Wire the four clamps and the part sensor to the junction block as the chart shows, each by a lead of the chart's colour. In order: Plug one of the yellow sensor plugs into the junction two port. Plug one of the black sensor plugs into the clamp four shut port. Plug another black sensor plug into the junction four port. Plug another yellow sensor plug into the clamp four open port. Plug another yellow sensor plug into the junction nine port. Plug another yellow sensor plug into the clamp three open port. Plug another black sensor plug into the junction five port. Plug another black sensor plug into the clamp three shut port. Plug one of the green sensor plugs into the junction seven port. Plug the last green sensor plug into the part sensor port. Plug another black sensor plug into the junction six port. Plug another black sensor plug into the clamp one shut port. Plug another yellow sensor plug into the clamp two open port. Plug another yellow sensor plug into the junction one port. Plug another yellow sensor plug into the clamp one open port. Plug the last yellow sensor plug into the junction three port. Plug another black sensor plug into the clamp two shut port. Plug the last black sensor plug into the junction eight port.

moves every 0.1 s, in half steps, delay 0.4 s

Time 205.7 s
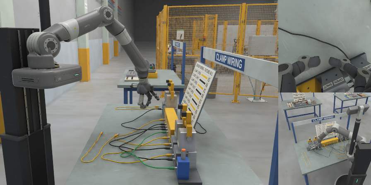C513 R509609664509599510561487578019t500478658i530624657m500520660r470625657e443469625

R466500467499576503500
R468502466499576503500e452510530
R470500465499574503500e455514528
R470500467501574502500e461512521
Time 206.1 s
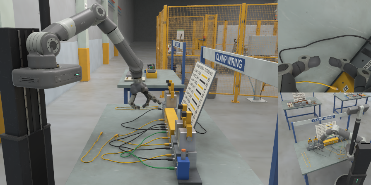C513 R501609655510599503594490532019t500478658i530624657m500520660r470625657e432468632

R470500467501574502500
R470500467501574502500
R470500467502576504500
R470502467502576504500
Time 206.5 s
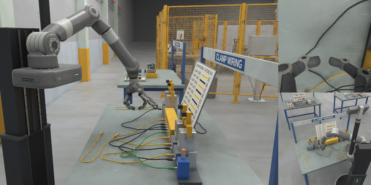C513 R494609647508600498596492474019t500478658i530624657m500520660r470625657e422469637

R472502466501574502500
R471500464502574499500e475512513
R470500465502574499500e481500506
R468500466503574501500e498488496
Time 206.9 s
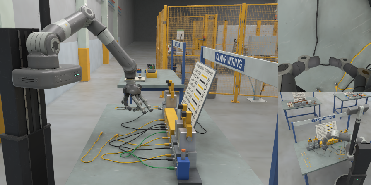C513 R487609638504600496565494424019t500478658i530624657m500520660r470625657e417471640

R469500463503574501500e505482491
R468500462502574499500e506478489
R469500463502576499500e505476487
R469500463502576499500e507478486
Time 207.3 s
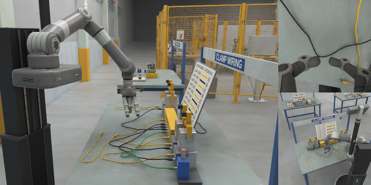C513 R479610631502600496513496401019t500478658i530624657m500520660r470625657e413470641

R468500462502574499500e505478487
R465500461502574499500e509476485
R462500458499574498500e502482490
R463502455499574498500e509478485
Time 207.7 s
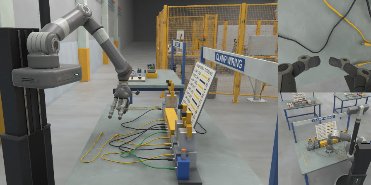C513 R471610623500600498455498411019t500478658i530624657m500520660r470625657e415465638

R458502453499574498500e509480485
R454502448499574498500e498490494
R454502450499564498500e490498502
R456502454499550498500e491502504
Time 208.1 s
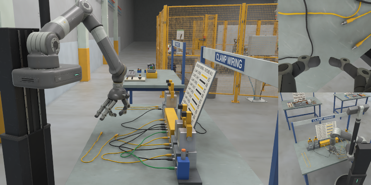C513 R462610615501600498413500450019t500478658i530624657m500520660r470625657e416460635

R457504451500528500500e493506505
R457508451500510500500e497514508
R463514459e509516507
R471518469e520514502
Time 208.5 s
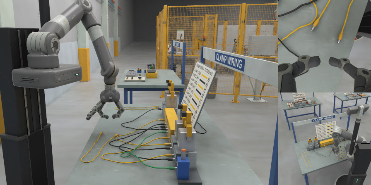C513 R453611606501600498400502501019t500478658i530624657m500520660r470625657e415459635

R486512482e517510499
R495504493
hold
hold
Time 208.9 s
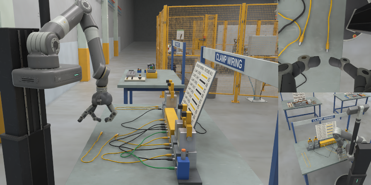C513 R444613596502600498401502510019t500478658i530624657m500520660r470625657e417462636

R499520492
R497540484
R497556482
R496560486
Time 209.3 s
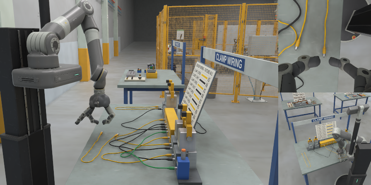C513 R442614595502600497400502510019t500478658i530624657m500520660r470625657e417463636

R497548493
R498532496
R499516498
hold
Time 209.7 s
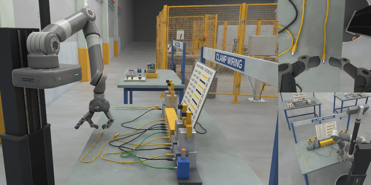C513 R442624592501600497400501510019t500478658i530624657m500520660r470625657e421478641

hold
R500500500t500505500m500496500
Rt500506500m500495500
Rm500495500
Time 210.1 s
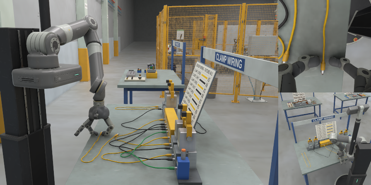C513 R442630591501600497400502510019t500478658i530624657m500520660r470625657e421483643

Rt500504500m500495500
Rt500503500m500495500
Rt500503500m500495500
Rt500504500m500495500
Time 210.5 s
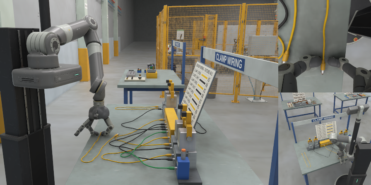C513 R442630591501600497400502510010t500483658i530624657m500516660r470625657e421483643

Rt500499500m500498500
Rt500500499i500499502m500498498r500498501
Rt500503498i500495504m500494497r500494505
R500500500i500493506r500493506
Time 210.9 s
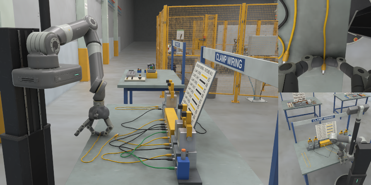C513 R442630591501600497400502510002t500485658i530624657m500511660r470625657e421483643

R500498500i500492506r500493505
Ri500493505r500492506
R500496500i500493505r500492505
R499480503t500503499i500494504m500495498r500494504e494476496
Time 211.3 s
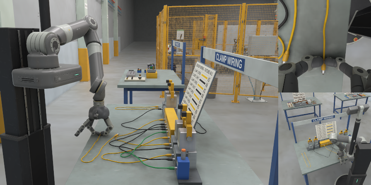C513 R442630591501600497400502510001t500485658i530620660m500509660r470620661e421483643

R501458506t500504498i500494504m500495497r500493504e490450487
R501442517i500493505m500494497r500494504e484422479
R501436528500498500500t500505498i500493504m500493496r500493504e482410469
R503444538500486500500i500492505r500493504e478418468
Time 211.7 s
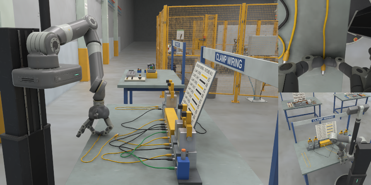C513 R442628591501600497400502510000t500486658i530612667m500508660r470610667e421481642

R505458546498468501500i500492504r500492504e490426461
R508462560498448501500i500492504r500493504e496428456
R511462570500434500500e486436463
R511466570501428502500e498446460
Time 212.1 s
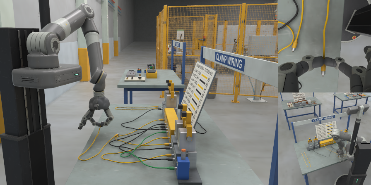C513 R442615597502600498400502505000t500487658i530603672m500508660r470602672e416463636

R511472565500426500500e503458466
R516476561500426500500
R513478560500428500500
R513480555500428500500
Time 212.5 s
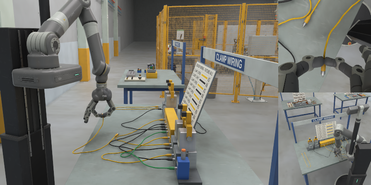C513 R444607610502600498409501459000t500487658i530596676m500508660r470596676e415449627

R518480551500426500500
R521482548501426502500
R521486548501428502500
R519486548500428500500
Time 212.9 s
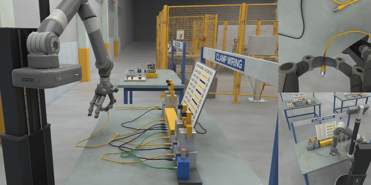C513 R448602623503600500446501416000t500487658i530596676m500508660r470595676e411444625

R520486546502426499500
R520488546502426499500
R524490544500428500500
R524490544500428500500
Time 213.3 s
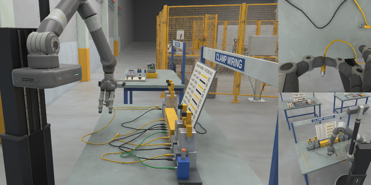C513 R453598633502600501500501400000t500487658i530596676m500508660r470595676e411444625

R524490544500426500500
R526490541500426500500
R528492540501428502500
R531494541503428501500
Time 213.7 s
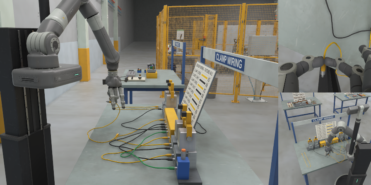C513 R460596643501600502555501416000t500487658i530596676m500508660r470595676e415444624

R535496539502426499500
R536498537500426500500
R537502536500428500500
R542506532502428499500e539526499
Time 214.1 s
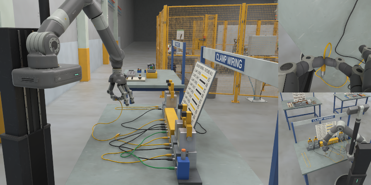C513 R467594653499600503591502460000t500487658i530596676m500508660r470595676e421446622

R545510528502428499500e542528497
R548514525500426500500
R550518520500426500500
R552524514502426499500
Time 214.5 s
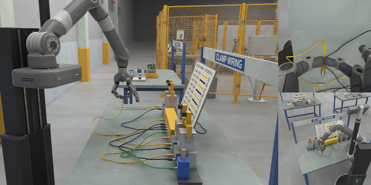C513 R476594662498600502599501516000t500487658i530596676m500508660r470595676e429450621

R553528512502426499500
R555532507500428500500
R561534504500428500500
R567538499502428499500
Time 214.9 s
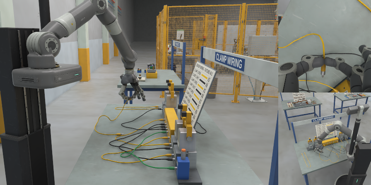C513 R487599667497600501574502567000t500487658i530596676m500508660r470595676e441458619

R572540495502430499500
R565536494502444499500
R559530496502462499500
R560530498502482499500
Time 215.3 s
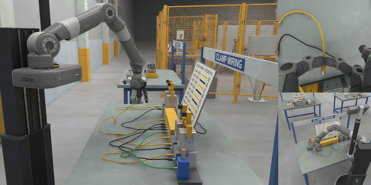C513 R500607669497600499526502597000t500487658i530596676m500508660r470595676e454470615

R564532496
R556530498
R541524500
R520514500
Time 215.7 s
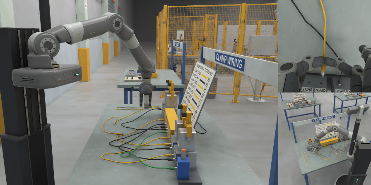C513 R514614668497600498495501600000t500487658i530596676m500508660r470595676e463483612

R506504499
hold
hold
R500500500499498498500
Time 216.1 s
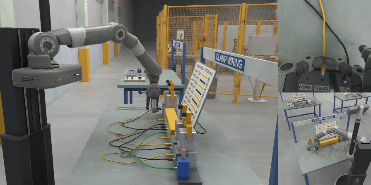C513 R523619668497600499495501600000t500487658i530596676m500508660r470595676e466494611

Rt500506497i500501500m500490495r500501499
R503500501500500500500t500510494i500503499m500484490r500503498
R508502499t500512492i500501499m500480487r500502499
R510506498t500513492i500499500r500500501
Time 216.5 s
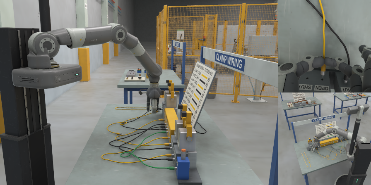C513 R523619668498600499495501600000t500487658i530596676m500508660r470595676e466494611

R510506498i500498501r500498501
R509504500
R509500500i500498501m500480486
R508502499
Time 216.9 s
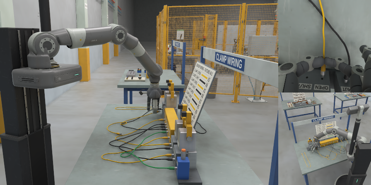C513 R525620668498600499495501600000t500487658i530597675m500508660r470598675e466495611

R508502499
R506500499
R506500499
R506500499
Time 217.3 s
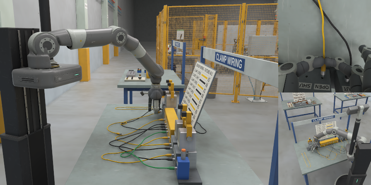C513 R527621668498600499495501600000t500488658i530595676m500508660r470595676e467498611

R506498499
R504496500
R503492503501498497500
R503488503500498496500
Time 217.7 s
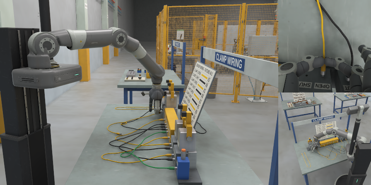C513 R528621668498600498495501600000t500488658i530595676m500508660r470595676e467499611

R503486503500498496500
R505486502500498496500
R505486502499498494500
R508488503
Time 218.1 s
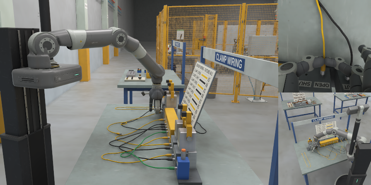C513 R528620668499600499494501600000t500487658i530595676m500508660r470595676e467498611

R512490502
R515494500
R519494498
R522492499
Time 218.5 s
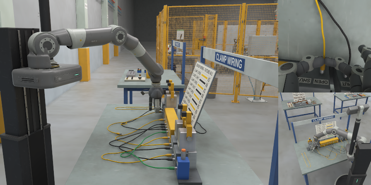C513 R528619668501600498493502600000t500487659i530595676m500508660r470595676e466496611

R522492499
hold
R519492498
R516492497
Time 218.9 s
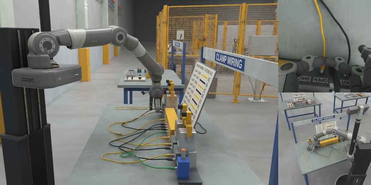C513 R529618669501600498493502600000t500487659i530595676m500508660r470595676e466497611

R512492497
R508494499
R504494498
R500494500
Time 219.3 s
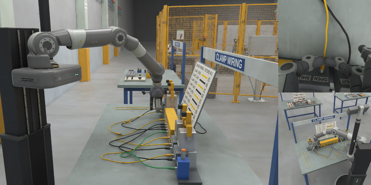C513 R529619669501600498493502600000t500487659i530595676m500508660r470595676e466498611

hold
hold
R499498498500500500500
hold
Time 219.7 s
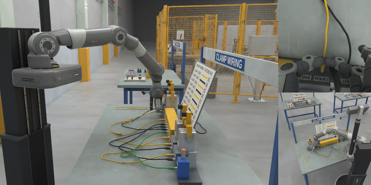C513 R529618668501600498493502600000t500487659i530595676m500508660r470595676e466496611

hold
hold
Rt500514491m500479486r500499500
Rt500510493i500507497m500485490r500506497
R498498501t500502497i500519489m500497496r500517491
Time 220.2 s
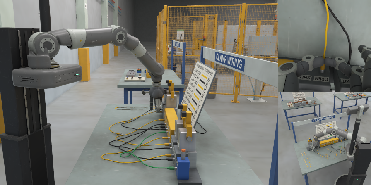C513 R529618668501600498493502600000t500487659i530595676m500508660r470595676e466496611

Rt500495499i500522486m500506499r500523487
Rt500494500i500519487m500508500r500517489
Rt500494500i500512491m500509501r500513490
Rt500497500i500508494m500504501r500505496
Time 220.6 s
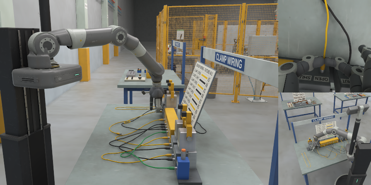C513 R529618668501600498493502600000t500487659i530599675m500508660r470598674e466496611

Rt500499500
Rr500504496
Rt500501500r500503497
hold
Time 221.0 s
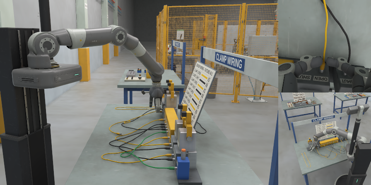C513 R529618668501600498493502600012t500481658i530621660m500516660r470619662e466496611

hold
R499498498
R489480494
R477462488502500499500
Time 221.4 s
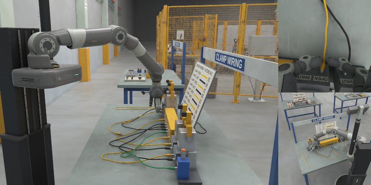C513 R529618668501600498493502600012t500482658i530625657m500516660r470624657e466496611

R464458472502502499500
R453470451500506500500t500496500m500503500
R445484432498512501500
R437492420499518503500
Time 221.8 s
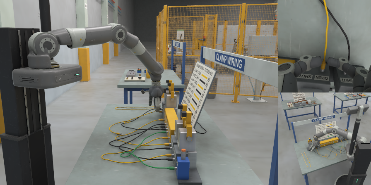C513 R526614667502600499493501600012t500482658i530625657m500516660r470625657e465489610

R434496418500522504500
R433498416500526504500
R435500415499528503500
R435500415499528503500
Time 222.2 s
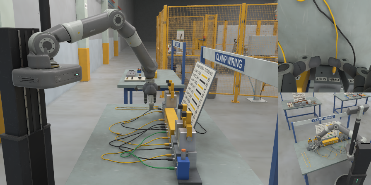C513 R515610654502600499502501600017t500479658i530625657m500519660r470625657e463471605

R434500418500528504500
R437502416500528504500
R437502416499528503500
R437502416499526503500
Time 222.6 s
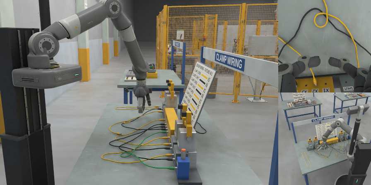C513 R500610635500600500523500597018t500478658i530625657m500519660r470625657e459459600

R436502417499522503500
R438504418499518503500
R445504428499512503500
R451508438
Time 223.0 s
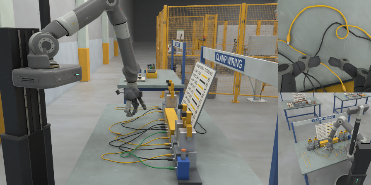C513 R486610616499600500543500590018t500478658i530625657m500519660r470625657e457451594

R465514454
R478518468
R488514483
R496506495
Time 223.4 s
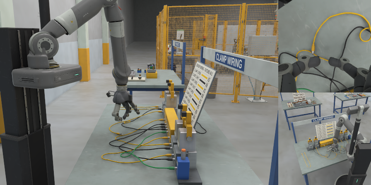C513 R474611600498600500551501586018t500478658i530625657m500519660r470625657e457448590

hold
R500498500500502500500
R500500500
R498502501
